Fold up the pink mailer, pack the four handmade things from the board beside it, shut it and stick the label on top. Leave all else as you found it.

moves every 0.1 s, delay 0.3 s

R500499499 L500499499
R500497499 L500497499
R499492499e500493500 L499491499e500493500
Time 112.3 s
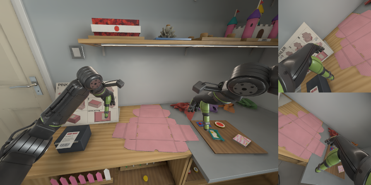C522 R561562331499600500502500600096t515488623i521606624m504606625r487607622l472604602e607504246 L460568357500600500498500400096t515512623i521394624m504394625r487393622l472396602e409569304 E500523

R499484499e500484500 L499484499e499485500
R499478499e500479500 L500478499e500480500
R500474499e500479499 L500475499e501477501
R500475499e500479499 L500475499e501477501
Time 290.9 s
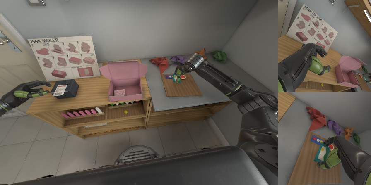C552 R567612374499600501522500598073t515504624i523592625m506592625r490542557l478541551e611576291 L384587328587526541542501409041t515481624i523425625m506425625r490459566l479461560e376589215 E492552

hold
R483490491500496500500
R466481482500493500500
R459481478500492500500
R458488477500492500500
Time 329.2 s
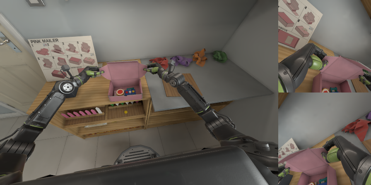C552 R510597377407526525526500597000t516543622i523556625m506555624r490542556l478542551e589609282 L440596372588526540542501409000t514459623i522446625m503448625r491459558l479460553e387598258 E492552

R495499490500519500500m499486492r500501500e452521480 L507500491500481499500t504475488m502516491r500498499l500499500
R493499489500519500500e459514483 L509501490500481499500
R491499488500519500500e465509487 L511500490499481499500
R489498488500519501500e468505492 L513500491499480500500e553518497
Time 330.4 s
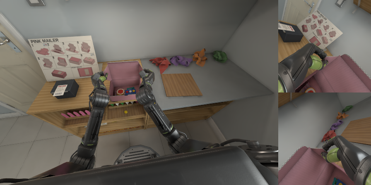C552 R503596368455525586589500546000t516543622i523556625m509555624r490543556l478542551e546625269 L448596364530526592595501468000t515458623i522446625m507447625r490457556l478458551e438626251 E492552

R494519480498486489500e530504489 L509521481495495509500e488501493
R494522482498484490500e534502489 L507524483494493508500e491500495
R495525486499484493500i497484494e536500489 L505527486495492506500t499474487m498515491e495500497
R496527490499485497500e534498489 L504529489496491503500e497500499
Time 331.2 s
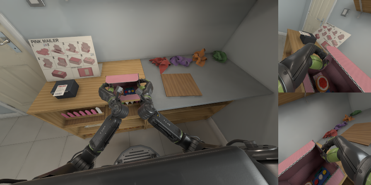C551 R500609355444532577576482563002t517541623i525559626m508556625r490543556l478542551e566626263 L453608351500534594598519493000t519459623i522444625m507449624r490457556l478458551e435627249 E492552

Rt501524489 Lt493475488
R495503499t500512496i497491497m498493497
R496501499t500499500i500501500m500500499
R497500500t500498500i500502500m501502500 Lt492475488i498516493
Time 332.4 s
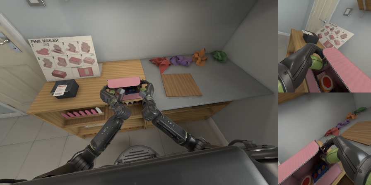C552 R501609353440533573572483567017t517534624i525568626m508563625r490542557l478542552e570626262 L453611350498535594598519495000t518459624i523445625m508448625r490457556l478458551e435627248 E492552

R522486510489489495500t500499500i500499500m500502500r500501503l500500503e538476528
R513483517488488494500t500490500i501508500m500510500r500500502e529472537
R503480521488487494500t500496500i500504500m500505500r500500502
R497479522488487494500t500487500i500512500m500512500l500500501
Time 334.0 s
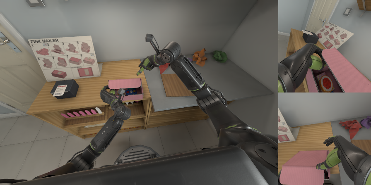C552 R499588365434575492516524596084t515496625i524597625m507595626r490541566l478539560e579589308 L453611350498535594598519495000t517459623i523446625m509448624r490457556l478458551e435627248 E492552

R473502506489488495500t500497499
R470509505489488494500
R468519504489489494500
R472526502490490495500
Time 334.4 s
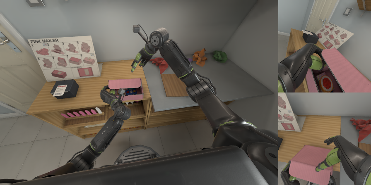C552 R489587368444576466501541591096t515491624i524604625m506603626r490541566l478539560e565579317 L454611350498535594598519495000t516459623i523446625m509448624r490457556l478458551e435627248 E492552

R480527499493493497500
R488526496497497498500
R495524494
R498517494
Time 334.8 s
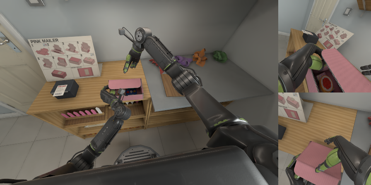C552 R477594369459572444489556582096t515488623i524606624m507606626r490541566l478539560e547571320 L454611350498535594598519495000t516460623i523446625m508449624r490457556l478458551e435627248 E492552

hold
hold
hold
R500500499 Lt495482493i499508497m497510495
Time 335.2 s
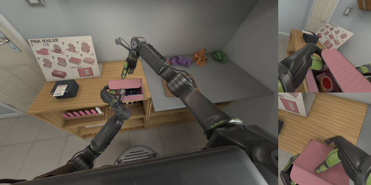C552 R473604367462571441487559580096t515487623i524606624m507606626r490541566l478539560e543574319 L454612350498535594598519495000t516460623i523446625m508449624r490457556l478458551e435627248 E492552

Rt500502501 Lt498495498i500502499m499503499
Lt500501500i500499500m501499500
Rt500503501 Lt500503500i500497500m501496500
Li500497500
Rt501503501
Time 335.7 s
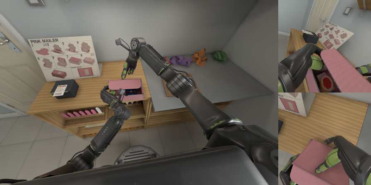C552 R473604367461571441487559580096t515486623i524606624m507606626r490541566l478539560e543575319 L454612350499536593598519494000t516461624i523445625m508448625r490457556l478458551e435627248 E492552

Lt499506500i500494500m501491500r500501501l500501501
Lm500492500r500501502l501502505
Rt500503501 Lm499493501r500502506l500502505
Lt500503501i501498501r500501504l500502508
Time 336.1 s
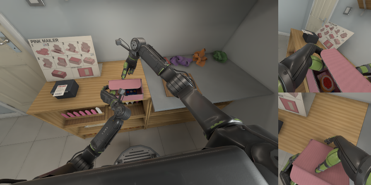C552 R473604367461571441487559580096t515487623i524606624m507606626r490541566l478539560e543575319 L454612350499536593598519494005t516463624i523442625m508444624r490457556l478458551e435627248 E492552

Lt500506501i501494501m498495501r500502506
Lm499495500r500501505l500501505
Li500496500r500501503l500501505
Rt499502500 Lr500500502
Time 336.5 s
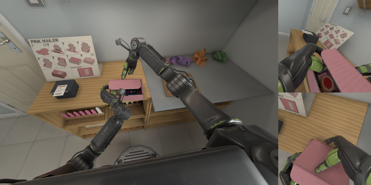C552 R473604367461571441487559580096t516488623i524606624m507606626r490541566l478539560e543575319 L454612350499536593598519494019t515470624i523437625m508436625r490459561l479461557e435627248 E492552

Rt499501500 Ll501500502
Ll501500500
L500498496t500502500i500499500m499499500
L500494483l500500499e488499497
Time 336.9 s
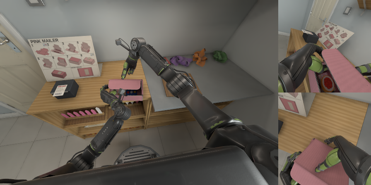C552 R473604367461571441487559580096t516488623i524606624m507606626r490541566l478539560e543575319 L454612350499536593598519494028t515474625i524432626m507431625r490460566l478462562e435627248 E492552

L501490471500501501500i500499500m500499500e482500492
L502487467500504504500l500500498e482500486
L503487469499506508500e481499483
L503487471499508512500e477497483
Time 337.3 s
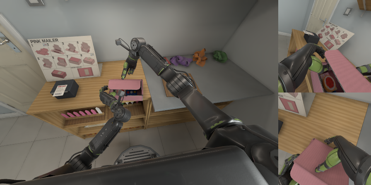C552 R473604367461571441487559580096t515488623i524606624m507606626r490541566l478539560e543575319 L454610343499536593598519494030t515476625i524431626m506431625r490460566l479462562e431627245 E492552

Rt499501500 L503488474499510515500l500499499
L505488478499511515500
Rt499501499 L508488484499511515500
L511488491499511515500
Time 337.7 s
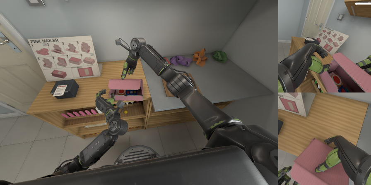C552 R473604367461571441487559580096t515488623i524606624m507606626r490541566l478539560e543575319 L455605332503537593593532484031t515476625i524431626m507430625r490460566l479462560e424626240 E492552

Rt499503500 L513488497499511515500
Rt499504501 L514488499499510515500
L517490500499510514500e490494512
L525495505499510513500e498497517
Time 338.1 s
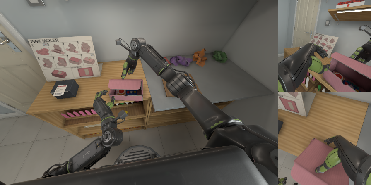C552 R473604367461571441487559580096t515488622i524606624m507606626r490541566l478539560e543575319 L460600326510541591577554467031t515476625i524430626m507430625r490460566l479461559e414623237 E492552

L534500510499510512500e510501520
L542505513499509512500e520504522
Rt500503501 L541506513500507510500e522504521
L525503507500504506500
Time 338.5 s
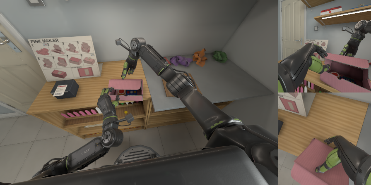C552 R473604367461571441487559580096t515489622i524606624m507606626r490541566l478539560e544575319 L471598328515545588559568455031t515476625i524430626m507430625r490460566l479461559e414622244 E492552

Rt500503501
hold
hold
Rt500502500
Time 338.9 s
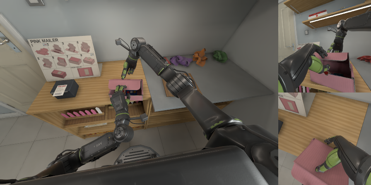C552 R473604367461571441487559580096t515490623i524606624m507606626r490541566l478539560e543575319 L482600332515547587548573452031t515476625i524430626m507430625r490460566l479461559e420623249 E492552

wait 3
Rt500502501
hold
hold
Rt500501500
hold
R501500498501502500500 L497503501500503500500
R503502498500505500500 L493510502500506500500
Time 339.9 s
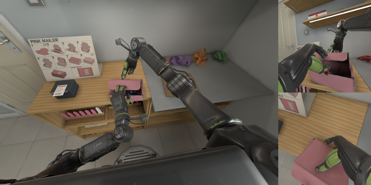C552 R473604367461571441487559580096t515491623i524606624m507606626r490541566l478539560e543575319 L482600331516547587549573452031t515476625i524430626m507430625r490460566l479461559e420623249 E492552

R504504498500506500500 L491514503500507500500
R503505498500505500500 L492515505500506500500
R502505498501503500500 L495514507m499500500
R501506498503501501500e508505499 L498514508
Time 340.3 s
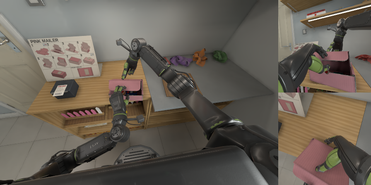C552 R474605367459571443491559580096t516491623i524606624m507606626r490541566l478539560e545576319 L480603332521547586546573449031t515476625i524430626m507430625r490460566l479461559e415622248 E492552

R501508496506500501500 L499513507
R501509493510500501500 L500512505m500498501
R501509491512500501500 L500511501
R502509491512500501500 L501511497m500496502
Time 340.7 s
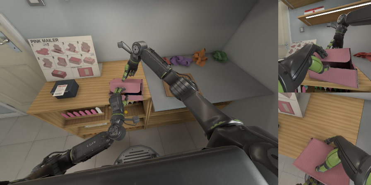C552 R475608366456572447494557582096t516491623i524606624m507607626r490541566l478539560e548579318 L478610335524547585544573447030t515476625i524430626m506432624r490460566l479461559e410620247 E492552

R501507493509499501500t497502501m499499500 L501508496
R499507494504499500500 Lm500498501
Rt495503500
Rm500498500 Lm501499500
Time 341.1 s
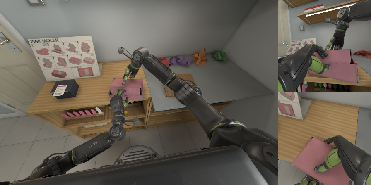C552 R475612364455579459493543590096t518490623i524606624m507607626r490541566l478539560e554585315 L478615335524547585544573447031t515476625i524430626m506430625r490460566l479461559e410620246 E492552

hold
Rt495503501
Rt495504501i500499501 Lm500501500
hold
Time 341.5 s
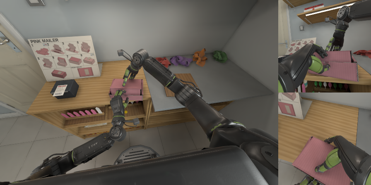C552 R475612363455580460493541591096t517490623i524607624m506607625r490541566l478539560e556587314 L478615335524547585544573447031t515476625i524430626m506429626r490460566l479461559e410621245 E492552

R501500499t496503500m500498500
Rt496503500
hold
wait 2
Rm500497500
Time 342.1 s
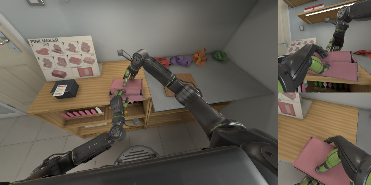C552 R475612363455580460493541591096t515490623i523606624m506606625r490541566l478539560e556587314 L478615335524547585544573447031t515476625i524430626m507430626r490460566l479461559e410621245 E492552

Ri499499500m500497500
Rm500498501
hold
Ri500499500
Ri500498501
Ri500497501
Ri500495502m501497501
Ri500494502
Rt498503501i500494502 Lm500499500
Ri500494501
Rt499503500i500494501m500499500
Ri499494501
Ri499494502m499500500 Li500499500
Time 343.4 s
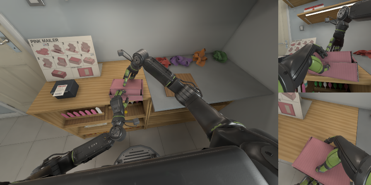C552 R475612363455580460493541591096t514490623i524603625m507605626r490541566l478539560e556587314 L478615335524547585544573447030t515476625i524431626m506431625r490460566l479461559e410621245 E492552

Rt499503501i499492502 Lm500498500
Ri499491502m499500499
Ri499491502m500501499
Rt500503501i499491502 Lm499498501
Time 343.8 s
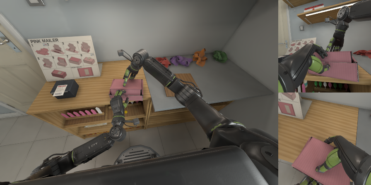C552 R475612363456580460493541591096t515491622i524603625m507605626r490541566l478539560e556587314 L478615335524547585544573447030t515476625i524431625m506431625r490460566l479461559e410621245 E492552

Rt500502500m500501500 Li500498500
R500500497502500500500i499491502 L500500498m500497501
R500502496507500501500i499491502 L500500494e496498500
R501504496511500501500t500503501i499491502 L496495489
R501506496513500501500 L484484482502499504500m500498501
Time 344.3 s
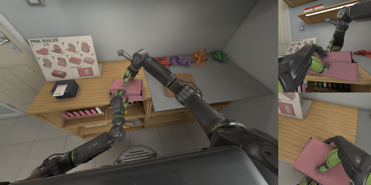C552 R475613364455580461493541591096t515490623i523601626m506606625r490541566l478539560e556587314 L478615335524547585544573447030t515476625i523431625m506431625r490460566l479461559e410621245 E492552

R501507496514501501500i500496501 L472478478504497507500t500501500m500501500
R501508495514500501500t498503500i500498500 L463481481505497508500
R500507496512500501500i500499500 L458488487505497507500e463476485
R500505497t497502500i500499500 L455494492505497507500
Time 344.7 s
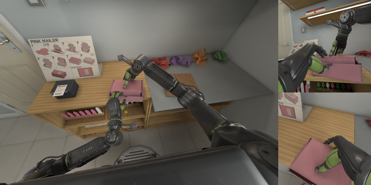C552 R475615363454585474493526596096t516489623i523595627m506606625r490541566l478539560e560591312 L473611329521546586541576449033t515476625i524429625m506428626r490460566l479461559e406619243 E492552

R501496500t498503501i500499500 L454498495505497507500
R505477504 L452500495504497507500
R509462506501498500500i500498501m500497500 L451499494504497507500t500501500
R513468504503493497500t500499501i500505499 L451499494505496508500e472462488
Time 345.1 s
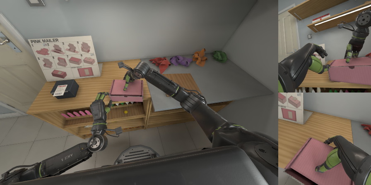C552 R475617363453587485493513599095t516490623i523596627m506606625r490541566l478539560e564595309 L454607325512542590535583457033t515477625i524429625m506429626r490460566l479461559e391609236 E492552

R516481500503488494500t500501501i501504499m500494500 L452500494505496508500
R516490499503485493500i501504498 L453500495504497507500
R516493498504484493500t501506500i500498499m500495500 L453501495504497507500t500501500i500499500m500499500
R517493497504483493500t501505501i500499500m500498500 L452500495504496507500
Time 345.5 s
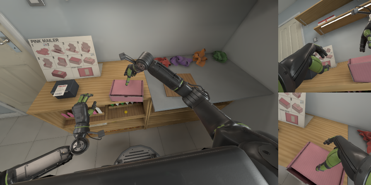C552 R480605364457589484486511598093t514492624i523597627m506604625r490541566l478539560e565589312 L432607323504536593527589464033t515477625i524429625m506429626r490460566l479461559e377593229 E492552

R518493497503483493500t500501500m500498500 L451500495504496508500
R517494497503484492500t500504500i500496500m500495500 L452502496505496508500
R516494497504484492500t500503499i500491499 L453506498505496507500
R517493497504484493500i500496499m500495500 L455510499504497507500
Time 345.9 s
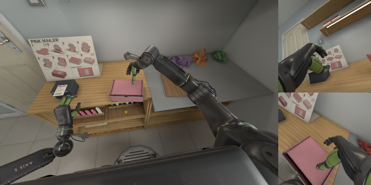C552 R487603363472594480463509593085t515498625i524597626m506598625r490541566l478539560e570584314 L410607321496531595519594471035t515478625i524428625m506428626r490460566l479461559e370578224 E492552

R517493496503484493500t500504500i500496500m500495500 L456511500504497508500t500501500i500499500
R517494496503483492500t500506500i500495500m500495500 L457512501505496508500
R517494496504483492500t500506500i500494500m500490500 L461511502504496506500
R517495495504484493500t500505500i500495500m500495500 L479505501502498503500
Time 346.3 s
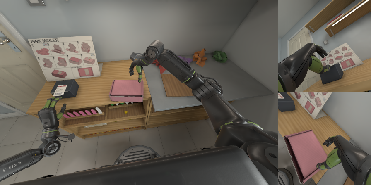C552 R495600362488597481443509582076t515501624i524591625m506593625r490541566l478539560e574580314 L389611321489523597509597478035t515478625i524428625m506428626r490460566l479461559e368572223 E492552

R517495495503484493500t500510500i500495500m500494500 L495500500
R518494496503483492500t500505500i500495500m500495500
R515494497503485493500t500504500i500495500
R508496498i500499500m500499500
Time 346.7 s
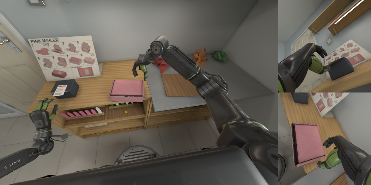C552 R503598361504599485426513565061t515508624i523584625m506584625r490541566l478539560e578576315 L375614322484517597503598483036t515479625i524427625m506428626r490460566l479461559e369575223 E492552

Rt500510499i500496500m500496499r500500499l501500499
R501499499500500500500t500501500i500499500m501500500r500499500l501500500
Rt500510499i500493499m500494499r500500499l500500499
Rt500498500i501500500m500500501r500500501l500500501
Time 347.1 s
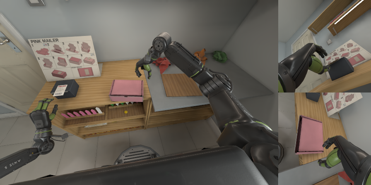C552 R507597360514598490417517553051t515513624i523579625m506580625r490541566l478539560e580573315 L375614322484517597503598483036t515479625i524427625m506428626r490460566l479461559e369575224 E492552

Ri500501500
R502499499 L501498499
hold
hold
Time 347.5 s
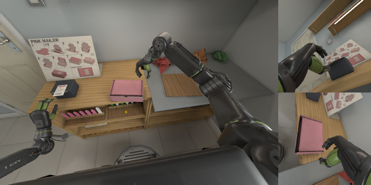C552 R507597360514598490417517553042t515519624i524576625m506577625r490540566l479539559e580573315 L375614322484517597503598483036t515479625i524427625m506428626r490460566l479461559e369575224 E492552

hold
Lt501502500i500497501m500501499
Lt500510501i498488502m499513491
Lt500522501i496477501m499523475
Lt500528499i493474498m500525460
Lt500523497i494480496m501514462
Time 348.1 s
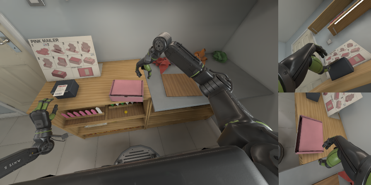C552 R508597360514598490417517553046t515516624i523577625m506578626r490540566l479539560e580573315 L375614322484517597503598483038t515480625i524425626m506429625r490460566l479461559e369575224 E492552

Li498490497m501504480
Li498496499m501502493
Lm500500496
hold
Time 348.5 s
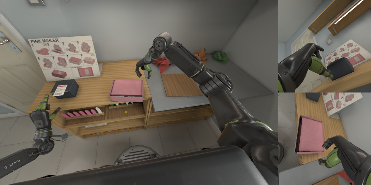C552 R508597360514598490417517553046t515516624i523577625m506578626r490540566l479539560e580573315 L375614322484517597503598483070t515511623i517395624m506456579r490460566l479461559e369575224 E492552

R501499498 Lt500494501i499503501
R497500493505503502500 L501499501t500492501i499505501m500500499
R492502487511507505500e513508492 L500499504t500490501i500508501
R489502483515508507500 L500499505500501501500t500488500i500513500
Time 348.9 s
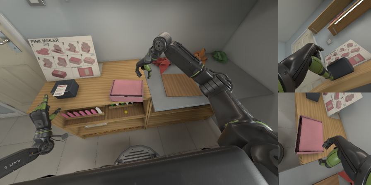C552 R508597360514598490417517553046t515516624i523577625m506578626r490540566l479539560e580573315 L375614322484517597503598483071t515512623i515396624m506456575r490460566l479461559e369575223 E492552

R489502482515508507500 L500500504i500512500
R488502482514509507500 L501500504t500487500i500511500
R488502482514509507500 L500500505t500495500i500503500
R489502482515508507500 L499500505500501500500t500491500i500506500m500500498r500500498l500500499
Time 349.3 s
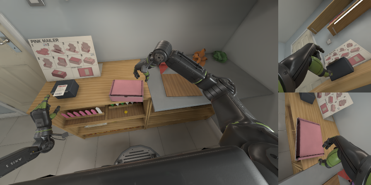C552 R503598355507600506422502562046t515516624i523577625m506578626r490540566l479539560e584576312 L375615324484517597502598483050t515498624i515409625m506457574r490460566l479461559e369576224 E492552

R489503482515508507500 L500500504t500493500i500508500m500499500r499500500l501500500
R488503482515509507500 L500500507t500489500i500512500m500500501r500500501
R488502483514509507500 L499500511t500490500i500512500m500500501r500500501l500500501
R488502483514509507500 L498499515t500491500i500505500
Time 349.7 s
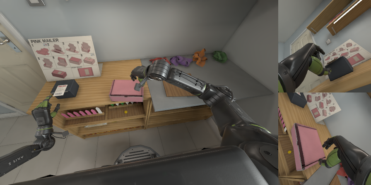C552 R497599348499596528432479570046t515516624i523577625m506578626r490540566l479539560e586583308 L375615326485517597502598483036t515488624i515417625m506456573r490460565l479461559e370577225 E492552

R488503482515509507500 L498498518t500498500i500506500
R490508483513508506500 L498498519t500498500
R492515484511506505500 L497498518i500503500
R496524488507503503500e497518485 L499498512t501493499i501506499m500500498r500500498l500500498
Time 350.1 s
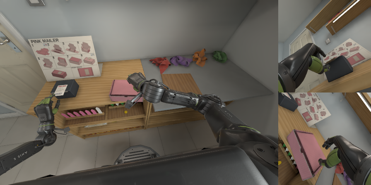C552 R491600341493586551447454571046t515516624i523577625m506578626r490540566l479539560e579596303 L374616333485517597502598483019t515476624i515429626m506456574r490460566l479461560e371581228 E492552

R499533493e504513486 Lt500496500i500506500m499500500r499500500l501500500e500500505
R502530502e506507490 L501499500t500496500m500500501r500500501
R501521510e504502495 Lt500497500i500504500m500500501r500500501l500500501
R501511514e502498500 Lt500496500i501506500
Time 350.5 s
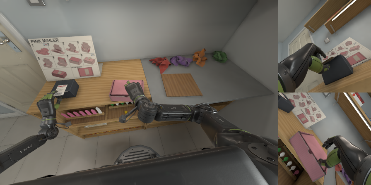C552 R488610336492580560453444568046t515516624i523577625m506578626r490540566l479539560e578604297 L373615338485517597502598483011t515472624i516436625m506457573r490460565l479461559e372583231 E492552

R501503515e500496503
R500499515e499495505 Lt499497500i500505500
R500498515500500500500t500500501e498495505 Lt500496500i500505500
R500498510e498497504 Li500505500
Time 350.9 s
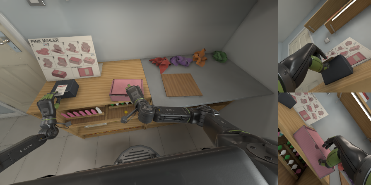C552 R488617340493580560453444568047t515516624i523577625m506578626r490540566l479539560e579605295 L373615338485517597502598483005t515469624i516441626m506457574r490460566l478461560e372583231 E492552

R500499503 Lt500496500i501505499
R501499500 Lt500496500
Lt500496500i500502500
Rt499501500 Lt500496500i500499500
